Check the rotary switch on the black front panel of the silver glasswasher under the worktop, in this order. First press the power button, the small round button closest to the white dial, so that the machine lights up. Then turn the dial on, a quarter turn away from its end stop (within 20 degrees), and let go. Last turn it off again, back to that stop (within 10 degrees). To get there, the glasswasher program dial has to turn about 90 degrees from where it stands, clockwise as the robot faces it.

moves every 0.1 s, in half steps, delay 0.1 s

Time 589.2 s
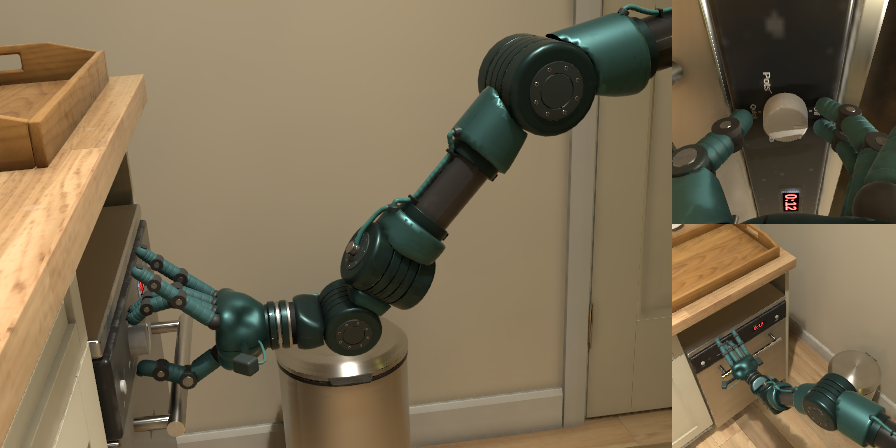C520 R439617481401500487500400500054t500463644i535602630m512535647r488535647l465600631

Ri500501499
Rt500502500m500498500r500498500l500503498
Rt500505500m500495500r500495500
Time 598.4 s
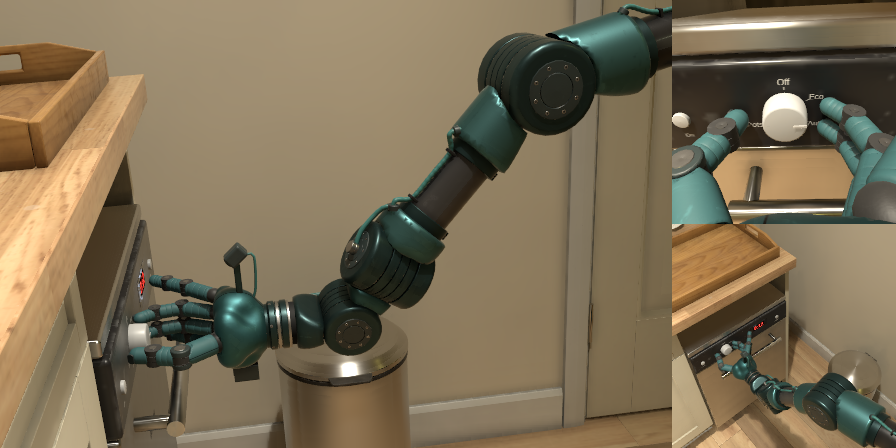C520 R439617480401500486486502599059t500460644i535602629m512537646r488537646l465601631

Rt500505500m500496500
Ri500499501l500502499
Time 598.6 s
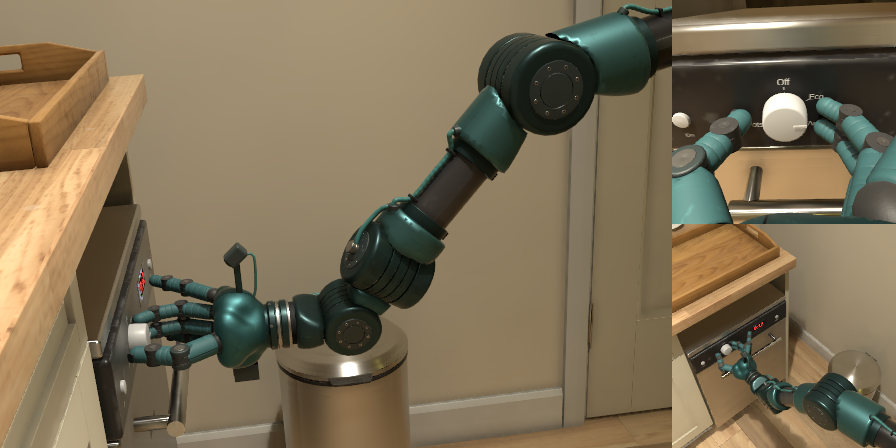C520 R439617480401500486486502599054t500462644i535602629m512535646r488535646l465601631

Rt500500501i500501500m500499500r500500501l500502498
Rt500501500r500499500
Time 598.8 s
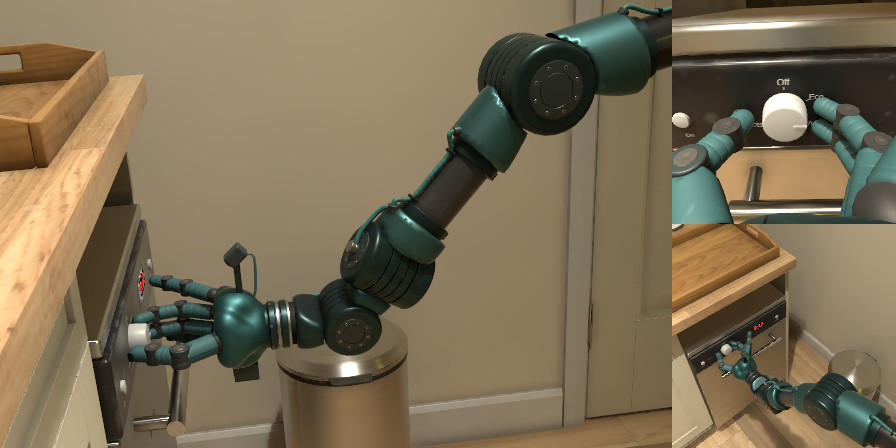C520 R439617480401500486486502599050t500464644i535602629m512533646r488533646l465601631

Rt500506499i500498501m500496499r500496499l500499501
Rt500502500i500499500m500498500r500497500l500501499
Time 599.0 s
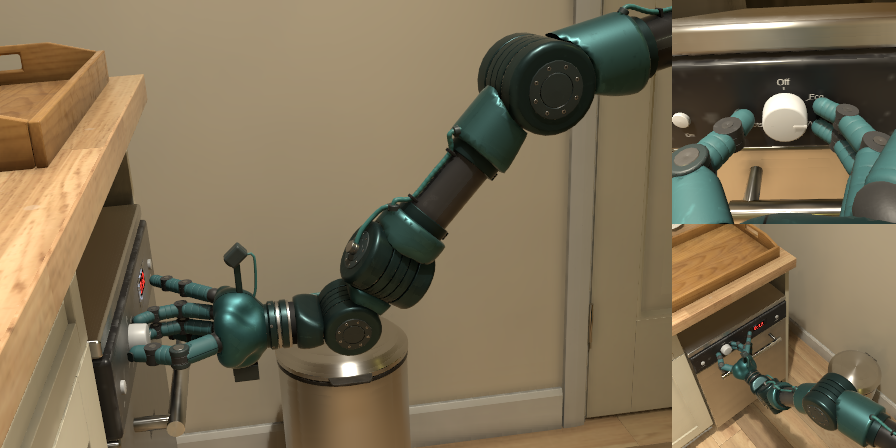C520 R439617480401500486486502599050t500464644i535603629m512532646r488533647l465602630

Rt500505500i500501499m500496500r500495500
Rt500504501m500496501
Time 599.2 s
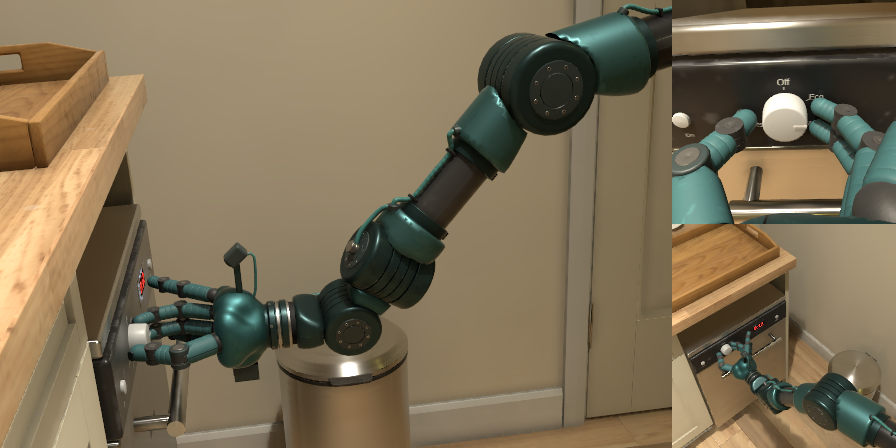C520 R439617480401500486486502599045t500467644i535599632m512530646r488530646l465602630

Rt500504500m500496500r500495500
Rt500505500m500496500
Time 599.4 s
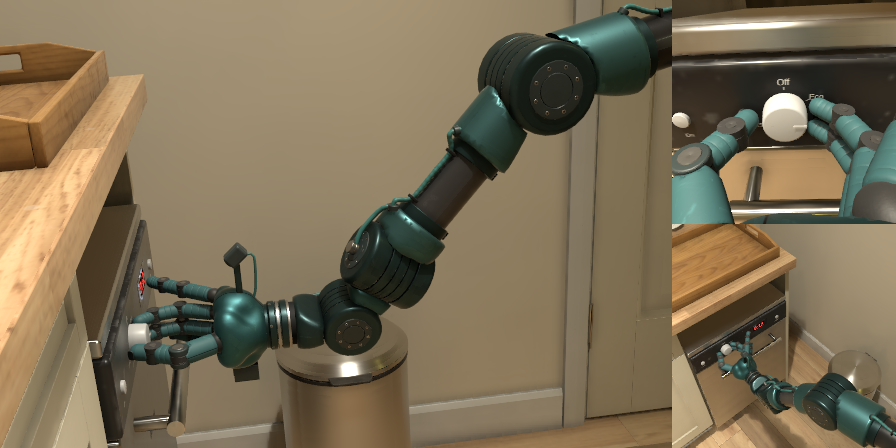C520 R439617480401500486486502599043t500468644i535599633m512529646r488529646l465602629

Rt500506499i500502498m500496499r500496499l500499501
Rt500501500i500503498m500499500r500500501l500500501
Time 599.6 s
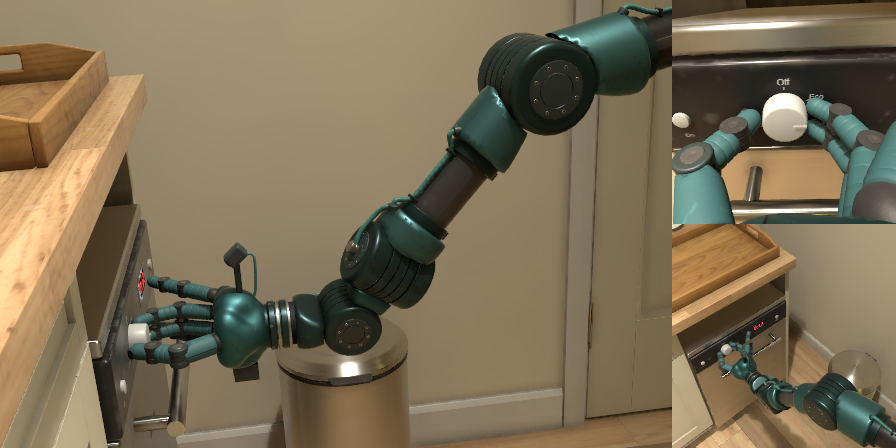C520 R439617480401500486486502599038t500470644i535600632m512527647r488526646l465603629

hold
Rt500503500i500501499m500498500r500498500l500498501
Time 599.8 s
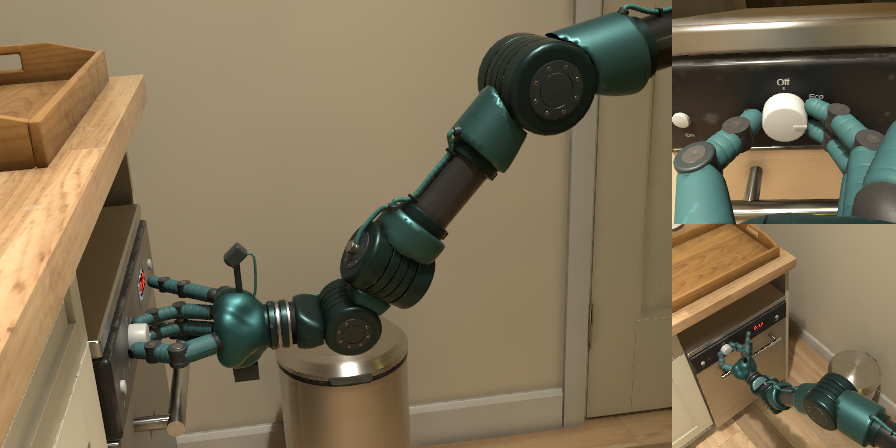C520 R439617480401500486486502599035t500472644i535600631m512525646r488525646l465603629

Rt500507498i500496503m500495499r500495498l500496504
Ri500494505l500494505
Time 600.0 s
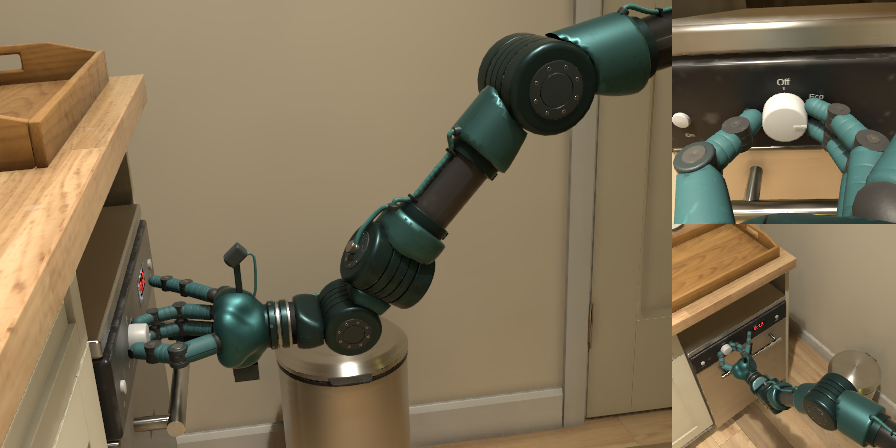C520 R439617480401500486486502599035t500472644i535602630m512525646r488525647l465601631

Rt500508498i500494505m500494499r500494499l500494504
Rt500512496i500494505m500490497r500491497l500495504
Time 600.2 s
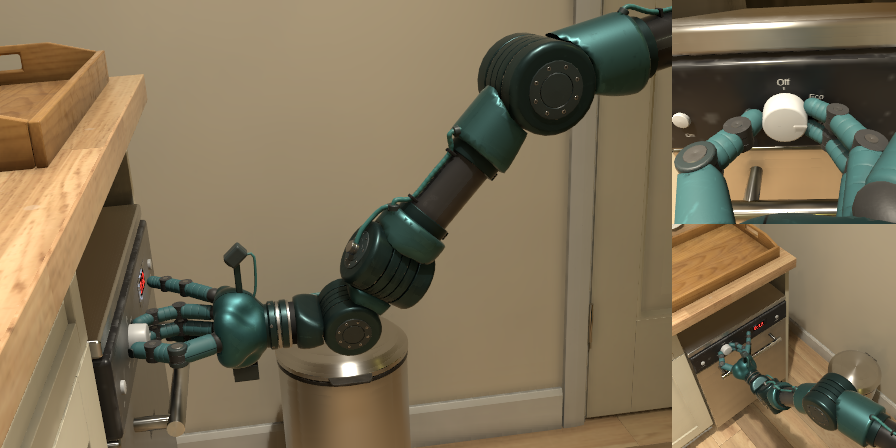C520 R438617480401500486486502599032t500473644i535598633m512524646r488524646l465598634

Rt500514496i500493505m500489497r500490497l500493505
Rt500515496i500493505m500488497r500489497l500493504
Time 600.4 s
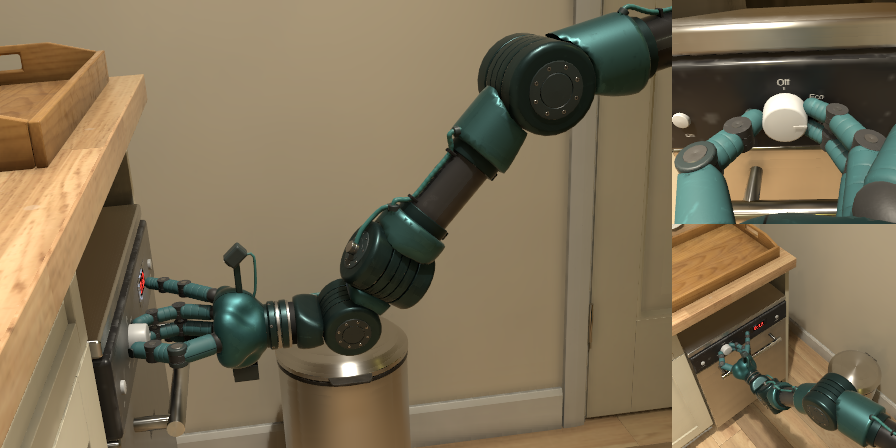C520 R438617480401500486486502599031t500474644i535595635m512524646r488523646l465594636

Rt500515495i500493504r500489497l500496503
Rt500515495i500494504l500496502
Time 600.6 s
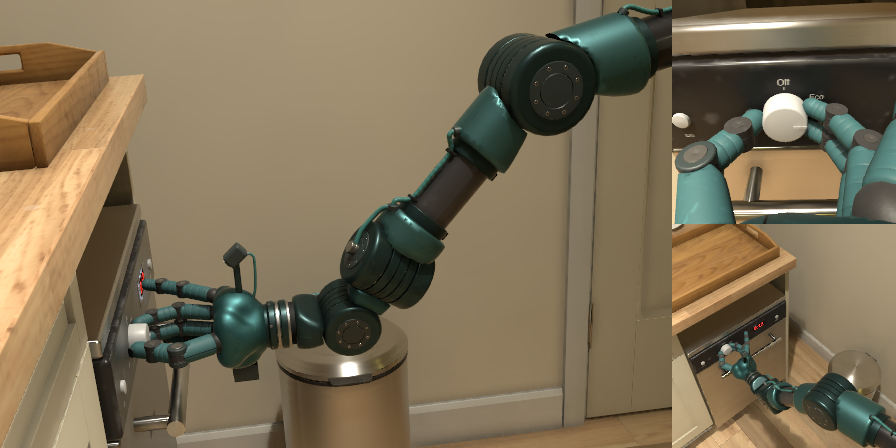C520 R438617480401500486486502599031t500474644i535592638m512523646r488523646l465591639

Rt500516495i500495503m500487496r500488497l500496502
Ri500495502l500498501
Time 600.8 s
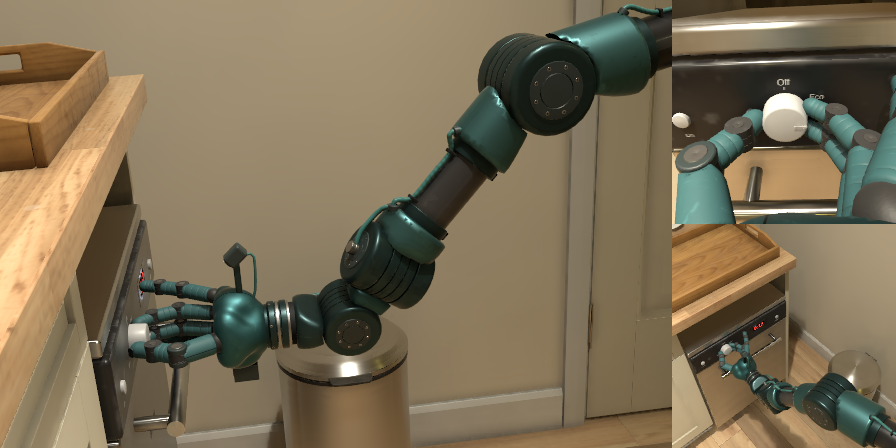C520 R438617480401500486486502599031t500474644i535587641m512523646r488523646l465588641

Ri500498501l500496502
Ri500497501l500496502
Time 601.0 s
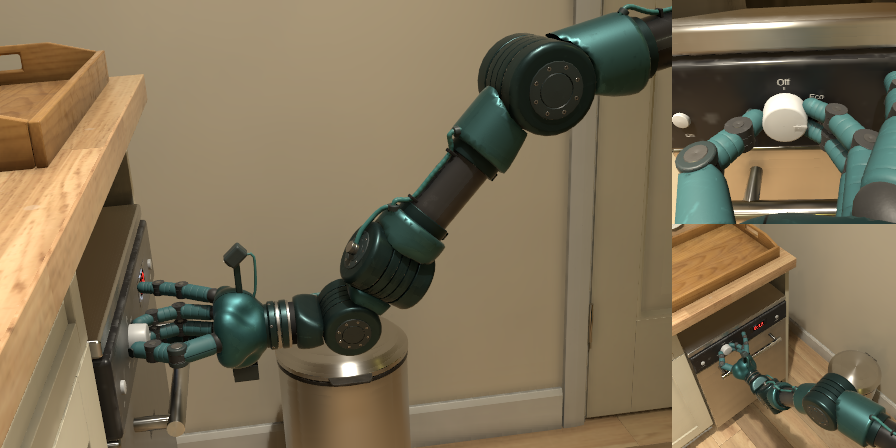C520 R438617480401500486486502599030t500474644i535583643m512523646r488523646l465585642

Ri500496502
hold
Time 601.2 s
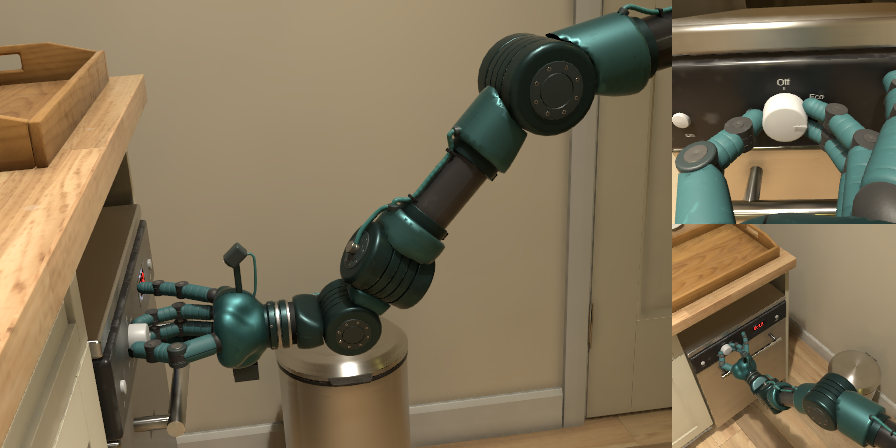C520 R438617480401500486486502599030t500474644i535582643m512523646r488523646l465582643

R500502500506500501500i500497501l500497501
R501504503514500502500
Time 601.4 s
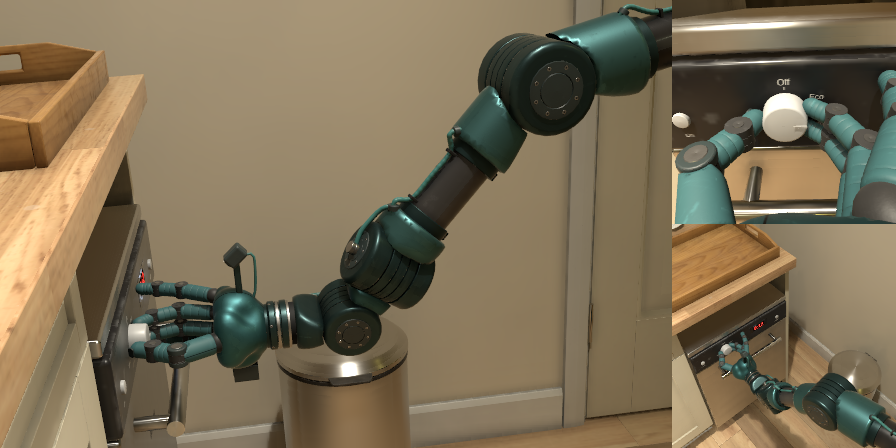C520 R438617480401500486486502599030t500474644i535579645m512523646r488523646l465581644

R501504503525500503500
R501504503533500504500
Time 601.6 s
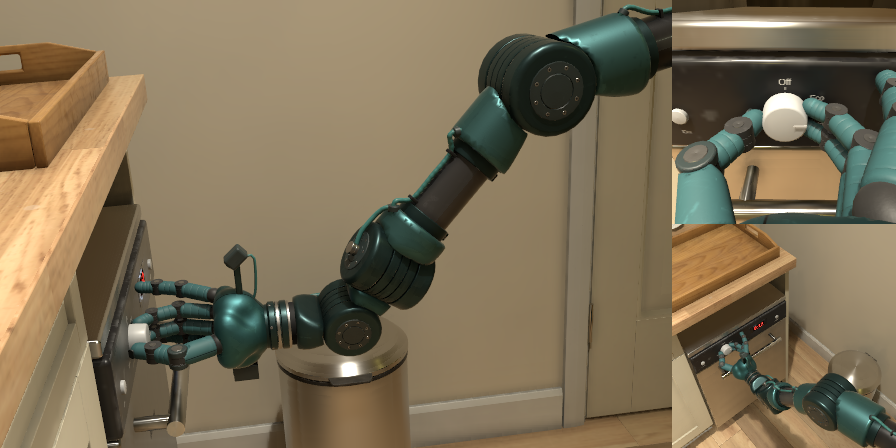C520 R438617480401500486487495599030t500474644i535578645m512523646r488522646l465579645

R501504503538500504500
R501504503540500505500
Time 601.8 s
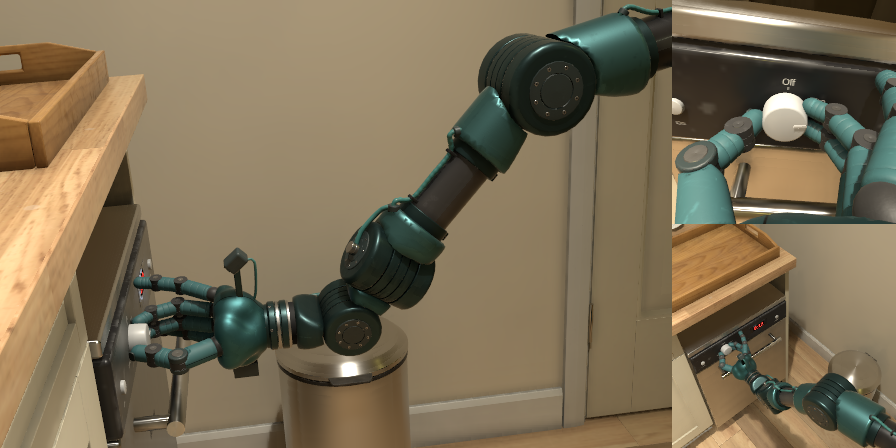C520 R438617480401500487487486598030t500474644i535578645m512523646r488522646l465579645

R502504501540500505500
R500504500540500505500
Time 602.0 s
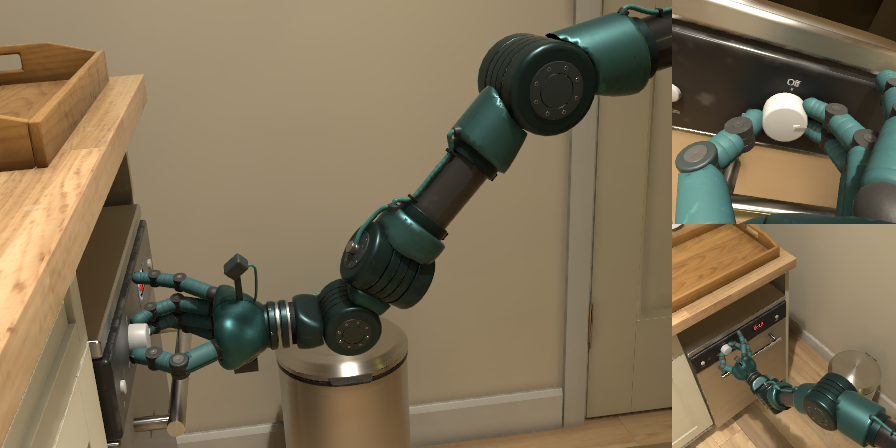C520 R438617480401500487487469594030t500474644i535578645m512523646r488522646l465579645

R500504500540500505500
R501504503538500504500
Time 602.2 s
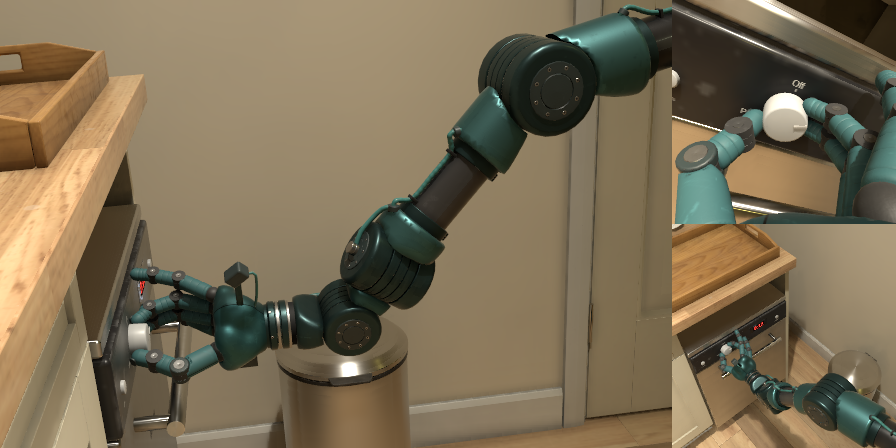C520 R438617480401500487488456589030t500474644i535578645m512523646r488523646l465579645

R501504503538500504500
R502504501540500505500
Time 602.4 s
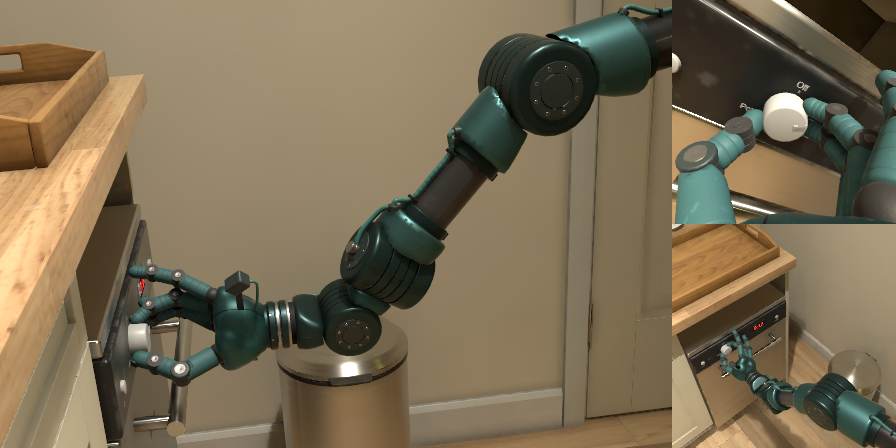C520 R438617481401500487489445583030t500474644i535578645m512523646r488523646l465579645

R502504501540500505500
R500504500540500505500
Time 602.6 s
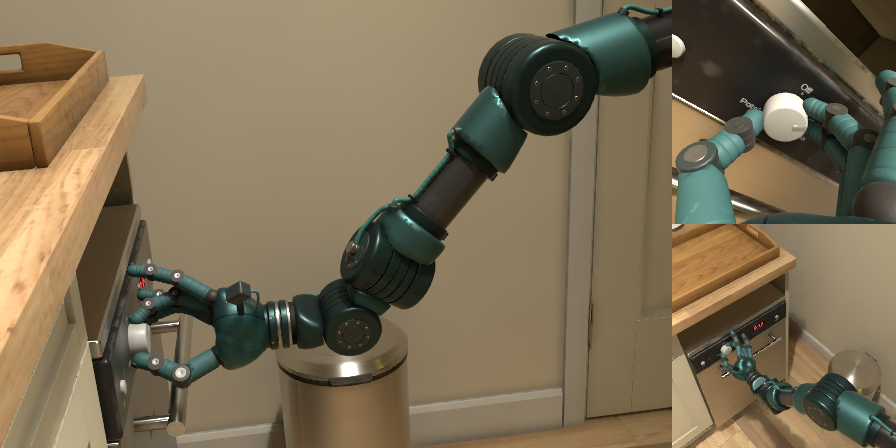C520 R438617480401500487490433574030t500475644i535578645m512523646r488523646l465579645

R502502501540500505500
R502502501540500505500
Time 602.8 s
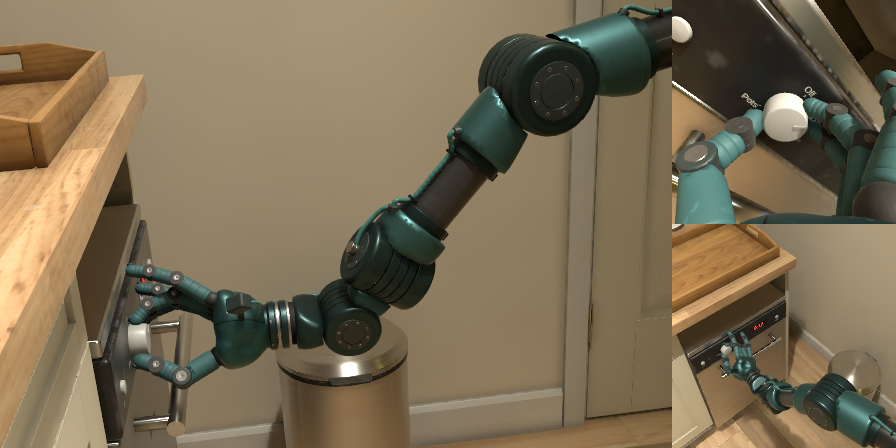C520 R438617481401500487491424564030t500475644i535578645m512523646r488523646l465579645

R502502501540500505500
R502502501540500505500
